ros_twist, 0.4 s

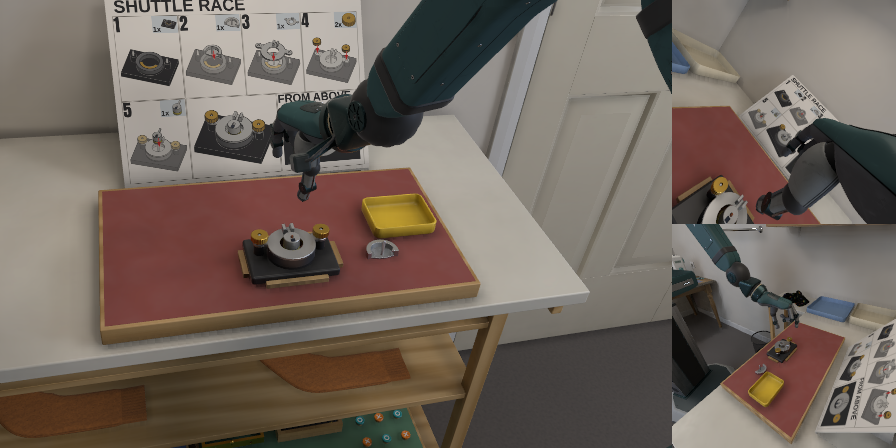R 712 0 172, 26 -1 -97, 97 -2 26, 42, tips 16 7 125, 16 84 125, 6 44 74. Base. Camera 54 398 689, 63 -47 -62, -53 -84 9

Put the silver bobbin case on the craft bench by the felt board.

twist: {linear: {x: -0.021, y: -0.001, z: -0.069}, angular: {x: 0.00, y: 0.37, z: 0.00}}
gripper: {position: 0.022}
thumb: {thumb_x: 0.000, thumb_y: 0.026, thumb_z: -0.001}
index: {index_x: 0.001, index_y: -0.024, index_z: -0.001}
middle: {middle_x: 0.000, middle_y: 0.000, middle_z: 0.000}
cmd_vel: {linear: {x: 0.000, y: 0.000}, angular: {z: 0.000}}
